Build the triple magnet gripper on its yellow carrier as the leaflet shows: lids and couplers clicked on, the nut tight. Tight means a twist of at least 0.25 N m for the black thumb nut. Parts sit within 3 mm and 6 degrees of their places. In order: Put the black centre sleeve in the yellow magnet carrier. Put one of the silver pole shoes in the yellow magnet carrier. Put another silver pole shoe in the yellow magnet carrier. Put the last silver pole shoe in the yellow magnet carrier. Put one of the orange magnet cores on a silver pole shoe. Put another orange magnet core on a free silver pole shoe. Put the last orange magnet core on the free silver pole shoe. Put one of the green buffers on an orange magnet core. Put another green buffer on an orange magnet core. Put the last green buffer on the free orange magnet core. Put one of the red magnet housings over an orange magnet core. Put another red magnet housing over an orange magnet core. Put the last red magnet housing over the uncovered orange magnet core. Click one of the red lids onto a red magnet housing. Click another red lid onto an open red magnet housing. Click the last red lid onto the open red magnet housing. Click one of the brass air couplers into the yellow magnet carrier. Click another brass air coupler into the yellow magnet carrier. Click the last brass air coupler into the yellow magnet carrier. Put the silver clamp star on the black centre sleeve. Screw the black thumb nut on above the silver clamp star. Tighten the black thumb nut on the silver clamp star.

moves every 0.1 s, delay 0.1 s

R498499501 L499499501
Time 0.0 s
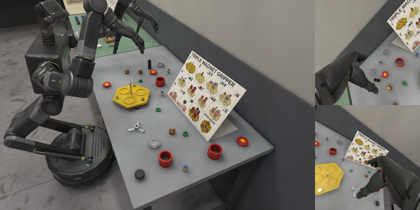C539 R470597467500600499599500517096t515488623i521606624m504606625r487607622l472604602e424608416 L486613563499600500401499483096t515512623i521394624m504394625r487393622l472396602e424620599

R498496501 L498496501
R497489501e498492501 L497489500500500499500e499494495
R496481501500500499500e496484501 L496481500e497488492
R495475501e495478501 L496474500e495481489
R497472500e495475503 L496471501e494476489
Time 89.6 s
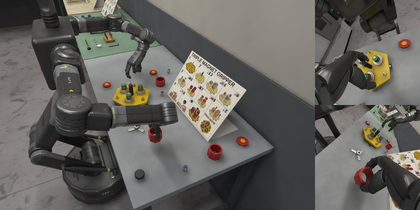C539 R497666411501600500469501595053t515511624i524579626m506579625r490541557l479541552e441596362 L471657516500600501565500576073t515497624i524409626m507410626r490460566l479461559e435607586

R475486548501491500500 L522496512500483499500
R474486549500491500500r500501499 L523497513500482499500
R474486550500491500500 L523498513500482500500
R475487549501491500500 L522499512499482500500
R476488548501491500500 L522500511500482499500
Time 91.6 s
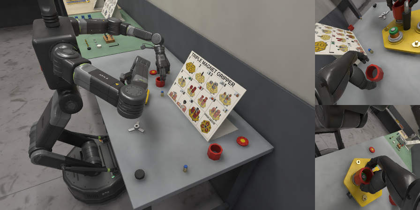C539 R461666484501600501428500570053t515511624i524579626m506579625r490543556l478542551e478611393 L508674535500600500471500596073t515497624i524409626m507410626r490460566l479461559e433613587

hold
hold
hold
Rt500523496
hold
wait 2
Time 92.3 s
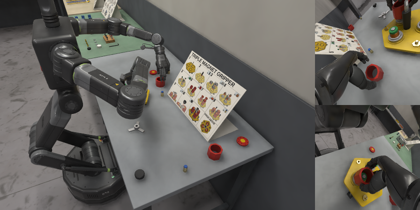C539 R461667484501600501428500570053t515511624i524579625m506579626r490543556l478542551e478611393 L508674535500600500471500596073t515497624i524409626m507410626r490460566l479461559e433613587

R498500501 L498500501
R498502501 L499503501
R497503501 L499506501
R498503501 L499509500
R498503501 L499511500
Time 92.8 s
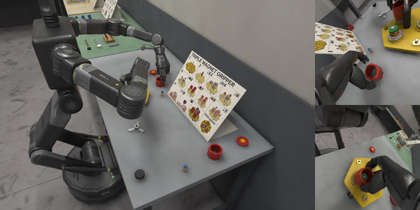C539 R461668484501600501429500570053t515511624i524579625m506579626r490543556l478542551e478612393 L508675535500600500471500596073t515497624i524409626m507410626r490460566l479461559e433614587

R499504501 L499511500
R499504501 L499509500
R499504500 L498507500
L498504500
hold
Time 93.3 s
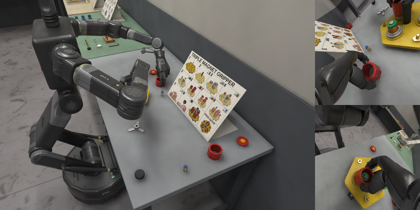C539 R461670484501600501428500570053t515511624i524579625m506579626r490543556l478542551e478613394 L508681535500600500471500596073t515497624i524409626m507410626r490460566l479461559e433618585

L499499501
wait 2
Rt501512499i499494499m500494499 Lt500495500i500504500m500505500
R499499501t500499500i500499500m500499500 Lt500489500i500510500m500511500
Ri500501500m500501500 Lt500489500i500511500m500512500
Rt500499500i500502500m500502500 Lt500489500i500511500m500512500
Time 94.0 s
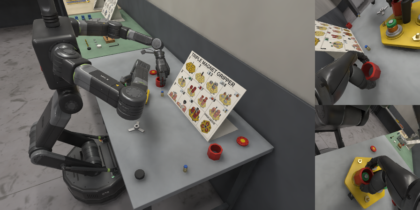C539 R461670484501600501429500570054t515510624i524579625m506579626r490543556l478542551e478613394 L508681535500600500471500596064t515493625i524413626m507414626r490460566l479461559e433618585

Rt500499500i500503500m500503500 Lt500502500i500508500m500500499
R499497501t500498500i500503500m500503500 Lt501493500i499502500m500503499r500500499
R499494501t500495500i500507500m500507500r500499502l500499502 Lt501483498i499504499m499506498r500500497l500500498
R499489500t500497500r500498506l501497503 Lt502475497i499506499m499510498
R503480499t500499500r500499505l501498505 L499495500t501478497i499508499r500500497l501500497
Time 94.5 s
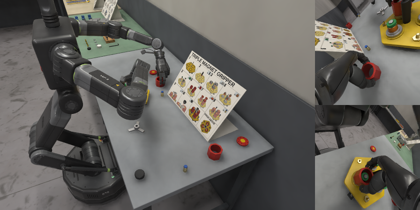C539 R461670485501600501429500570062t515507624i524584625m506584626r490542557l478541552e478613394 L508681535500600500471500596055t515489625i524420626m506420625r490460565l479461559e433618585

R509471498500501500500 L498491500t501477496i499511498m500513497r500500497
R521468494500503500500r500500502 L495483502r500500497l501499497
R533472490499504500500r500500502l500500502 L490478504500501500500r500500497
R543484487499505500500r500500502 L482473507500503500500i499511499r500500497l500500498e489483519
R546497486500506500500r500500502l500500502 L475472510500504500500l500500498e485482524
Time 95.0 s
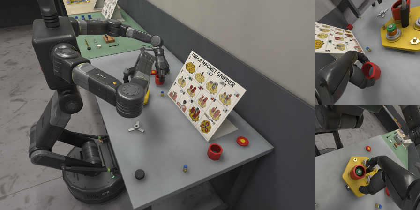C539 R467658482501600501430500572068t515505624i524588625m506588626r490541562l479539556e477607391 L507677536500600500472500596053t515488624i524420625m506420625r490460561l479460555e432615588

R545510486500506500500r500500502l500500502 L471475512500504500500r500499497l500500498e482485525
R539519488499505500500 L470481511500505500500
R528524492499503500500r500499501 L474488510500505500500
R517524495500502499500r500499501e501505503 L480495509t500477496r499499499l500499499
R508519497 L487501506499502501500
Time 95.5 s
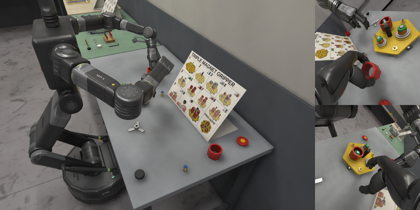C539 R491662475500600500438500578068t515505624i524588625m506588626r490541565l478539559e476609390 L493665541501600501480499598053t515488624i524420625m506420625r491459557l479460552e423609600

R503511499 L493503503
R499505500 Lr500498499l500499499
L499500501
hold
L499499500
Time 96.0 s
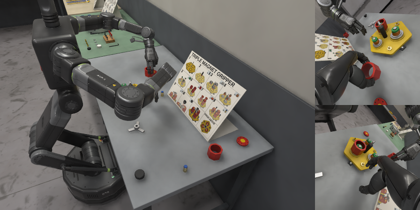C539 R493669474501600500438500579068t515505624i524588625m506588626r490540566l478539559e476610390 L490666543500600500481500598053t514488624i524420625m506420625r490457556l478459551e421609602

hold
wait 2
B500495502
B499485505
B498474508
L500498495501500500500 B498465510
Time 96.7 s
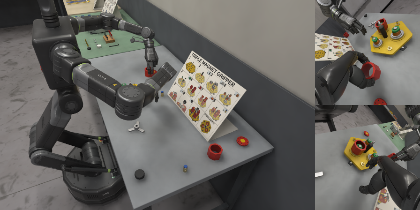C539 R494668474501600500438501578068t515505624i524588625m506588626r490540566l478539559e478610388 L490667542500600500481500598053t514488624i524420625m506420625r490457556l478458551e421609599

B498457513
B497450515
B497446516
B497442518
B497442518
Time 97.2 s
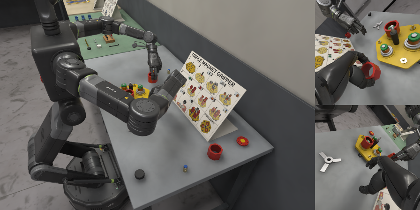C539 R503668455501600500434500575068t515505624i524588625m506588626r490540566l478539559e491610370 L496667523500600501476499597053t514488624i524420625m506420625r490457556l478458551e424609578

B497442518
B497445517
B497451515
B498456514
B498465511
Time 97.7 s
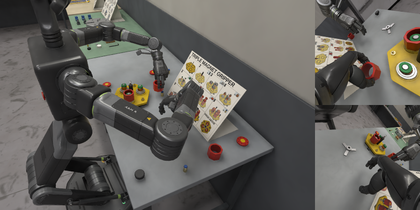C539 R516669434501600501429500571068t515505624i524588625m506588626r490540566l478539559e510610349 L505667501500600501469499595053t514488624i524420625m506420625r490457556l478458551e429609552

B498474508
B499483505
L498498502
hold
hold
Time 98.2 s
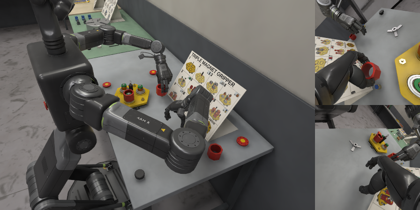C539 R522669426501600501427500569068t515505624i524588625m506588626r490540566l478539559e518610341 L509667493500600501467499594053t514488624i524420625m506420625r490457556l478458551e431609541

hold
hold
hold
hold
hold
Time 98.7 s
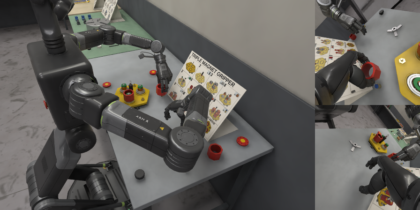C539 R522669426501600501427500569068t515505624i524588625m506588626r490540566l478539559e518610340 L509667493500600501467499594053t514488624i524420625m506420625r490457556l478458551e431609541

hold
R499495500t500498500i500503500m500503500 L498493501
R501492498500501500500t500497500 L497486501
R507488494500504500500 L491476502500501500500
R514486489500506500500 L482470504500503500500
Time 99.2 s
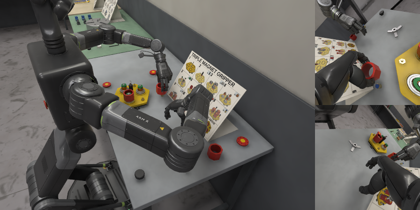C539 R522667426501600501428500569071t515504624i524590625m506590626r490540566l478539559e518610340 L509664494500600501467499594053t514488624i524420625m506420625r490457556l478458551e431608542

R522485483500510500500 L470466507500505500500
R528486478500512500500 L460467510500507500500e471483516
R532490476500514500500 L454472512500507500500
R535493475500515499500 L450476512500508500500
R535497474499515500500 L448481513499509501500
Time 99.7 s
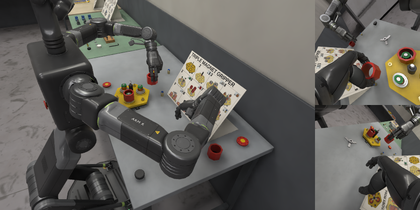C539 R535661417500600501441500581073t515503624i524591625m506591626r490540566l478539559e514607333 L493649498501600501475499597053t514488624i524420625m506420625r490457556l478458551e418601549

R536499473500516500500 L446485514499509501500
R535501474500515500500 L446492514500509501500e454496509
R535503474500515499500 L446498513500509501500e455498506
R532506475499514499500 L449508512500508501500e457502503
R530510476499513499500 L455519511499507501500e460506501
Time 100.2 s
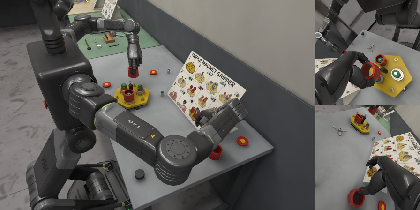C539 R553661403500600501466499594073t515503624i524591625m506591626r490540566l478539559e511606329 L466643504501600501491499600053t514488624i524420625m506420625r490457556l478458551e395599555

R524513481500511500500 L468532507499505501500
R517516487500508500500 L483540504500503500500
R509518493 L492540501
R503518498 L498534501
R500513500e501500502 L500523500
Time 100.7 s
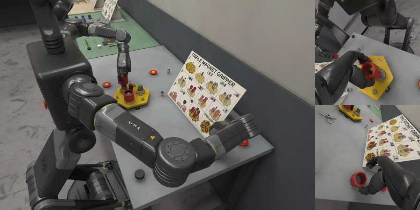C539 R565669394500600500482500598073t515503624i524591625m506591626r490540566l478539559e511608329 L452659508501600501499499600053t514488624i524420625m506420625r490457556l478458551e383604555

R499508500 L499514500
R499503500
L498501500
L499499500
hold
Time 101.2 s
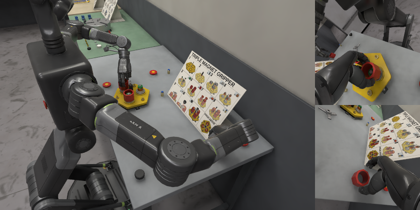C539 R565673394500600500482500598073t515503624i524591625m506591626r490540566l478539559e511608329 L452666508501600501499499600053t514488624i524420625m506420625r490457556l478458551e383607554

hold
R499500500 L500500500
R499502500 L500502501
R500506500 L499504501
R500509501 L499504501
R499511501 L499504500
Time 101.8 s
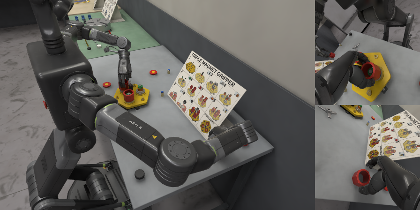C539 R565675394500600500482500598073t515503624i524591625m506591626r490540566l478539559e511609330 L453668508501600501499499600053t514488624i524420625m506420625r490457556l478458551e383607554

R499511500 L499504500
R499510500 L499504500
R499508500 L500504500
R499504500
L499501500
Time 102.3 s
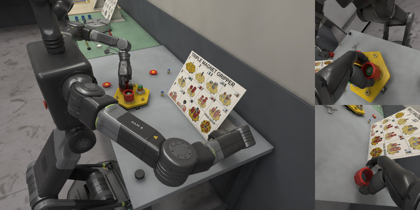C539 R565681394500600500482500598073t515503624i524591625m506591626r490540566l478539559e512611331 L453670508501600501498499600053t514488624i524420625m506420625r490457556l478458551e384608554

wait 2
Rt500503500i500497500m500497500 L499500501t501483498i499508499m501509498
Rt500509500i500491500m500492500 L499499501t500494500i500503500m500503500
Rt500512500i500488500m500488500 Lt500501500i500499500m500499500
Rt500512500i500488500m500488500 Lt500501500i500499500
Rt500511500i500488500m500488500 L499499500t500501500i500498500m500498500
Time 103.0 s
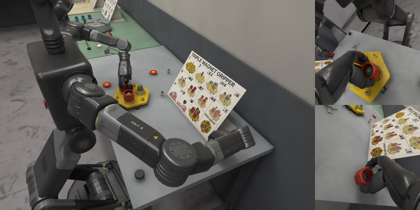C539 R565681394500600500482500598058t515510624i524583625m506584626r490540566l478539559e512611331 L453670508501600501498499600055t514489624i524419625m506419625r490457556l478458551e383608554

Rt501504500i499499500m500498499 L499498500t500502500i500498500m500498500
Rt501514499i499497499m500496498r500500497l501500498 L499496500t500505500i500494500m500494500r500501501l500501501
R499498500t502523497i499494499m500493497 L499494500t501505500r500501502
R498494502t502523497i499491499m500491498r500500497l501501497 L499487501t501503500r500502506l500501504
R496488505t502523496i499488498m500488497r500500497 L500480502r500501504
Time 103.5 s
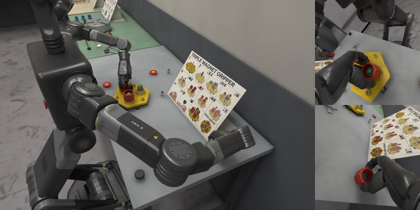C539 R565681394500600500482500598054t515512625i524580625m506581625r490540564l479539558e512611331 L452669508501600501499499600066t514494624i524413625m506413625r490458557l478459551e383608554

R489482514500501499500m500487497r500500497l501500498 L502473505500498500500r500501507l501501506e499488501
R480478524t501522496r500500497l500500498 L505470508500496500500r500501505l500500503
R472477534500502500500t501523496i499488499r500500497l500500498 L510471515500492500500t500499500r500501504l500500503
R467479540 L513477521500489500500l500500502
R465481543501502500500r500501497l500501498 L516484525500487500500r500500501
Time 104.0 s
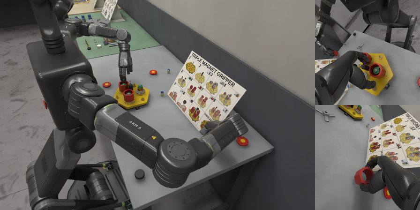C539 R558673403501600500483501599053t515512624i524580625m507581625r490540560l479540554e511608329 L455656511501600501493499600068t515495624i524412625m506412625r490460565l478460557e382603555

R465484542501502500500e505495506 L516491526499486500500
R465485543500502500500e508495510 L518495527500486500500l501501501
R466486543500502500500r500501499l500501498e511498516 L518498527500486500500
R465487542e512499519 L518500526500486500500
R464487543501502501500 L518502526500486500500
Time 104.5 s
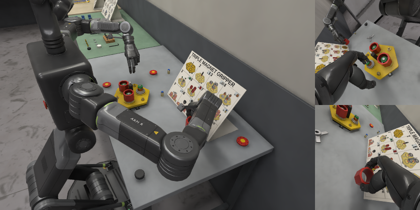C539 R540665426501600500487501599053t515512624i525580625m507581625r490541557l478541552e514606333 L464652525500600500468500595067t515494624i524412625m506412625r490460566l479461560e383602555

R463488543t502523496r499501499 L517504526501486500500
R463488543500502500500 L517506526501486500500
R463489543500502500500 L517507526501485499500e506500500
R464490543500503500500 L517508525500486499500e507500500
R464490544 L517509526500486500500e509501500
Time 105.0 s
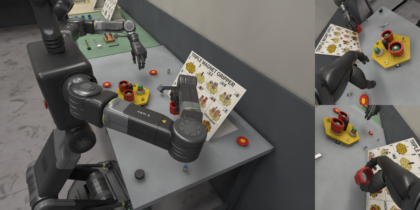C539 R524660446501600500489500599053t515512624i525580625m507581625r490542556l478542551e521606347 L473654537500600500448500585067t515494624i524412625m506412625r490460566l479461560e387603555

R464491544501502500500 L518510526501486500500
R464491543501502500500e509498549 L518510526501486500500
R463491543501502500500 L517511525501486499500
R462493542500502500500 L517513524500486499500
R462495542500502500500 L517514524500486500500
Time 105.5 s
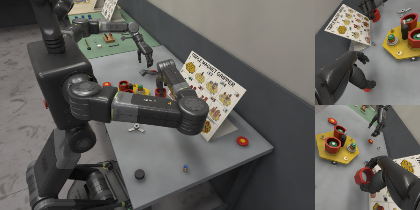C539 R504656472501600500494500600053t515512624i525580625m507581625r490542556l478542551e527606372 L483660552500600500426500567067t515494624i524412625m506412625r490460566l479461560e393604555

R463495543501502500500 L518514524501486500500
R465496542501502500500e491499555 L518516523501486500500
R466498541501502500500 L516517522501487500500
R468501538501502499500 L514517520501489499500
R473506531 L511517515501491499500
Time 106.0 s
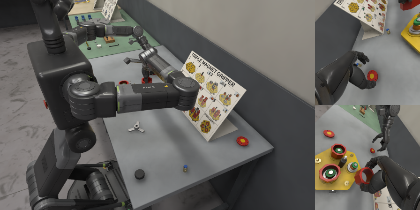C539 R485654495500600500497500600053t515512624i525580625m507581625r490542556l478542551e524607400 L492669565499600500412499547067t515494624i524412625m506412625r490460566l479461560e401608553

R479510523500501500500 L507517509501494500500
R489517511 L503515503501497500500
R496523503 L501514499e505505498
R500521499 L500511499
R500513498 L500506499
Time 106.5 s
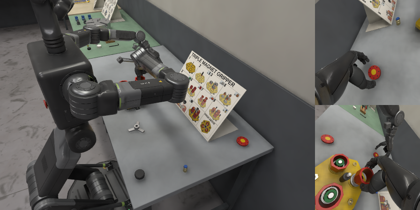C539 R477662506501600499499501600053t515512624i525580625m507581625r490542556l478542551e519612413 L495678570499600500408499538067t515494624i524412625m506412625r490460566l479461560e406613551

R500505498
L499500499
R499499499
hold
hold
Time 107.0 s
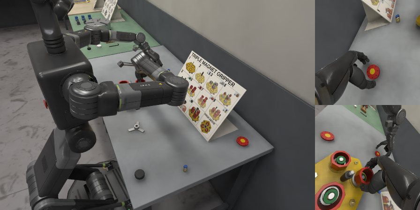C539 R476666506501600500499500600053t515512624i525580625m507581625r490542556l478542551e518615413 L495681571500600500408500538067t515494624i524412625m506412625r490460566l479461560e407613551

hold
L500498498
R501498497 L500497497
L500497496
L500498497
hold
Ri498488498m500489498r500501500
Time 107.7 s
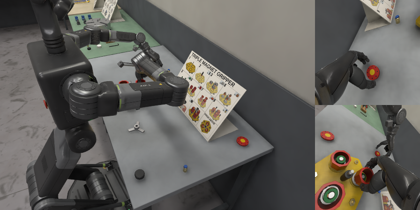C539 R477666505501600500499500600053t515512624i525580625m507581625r490542556l478542551e519615412 L496680570500600500408499539067t515494624i524412625m506412625r490460566l479461560e406613551

hold
R499499499
R498501498 L499500499
R498503497 L499502499
R498504497e500500500 L500505499
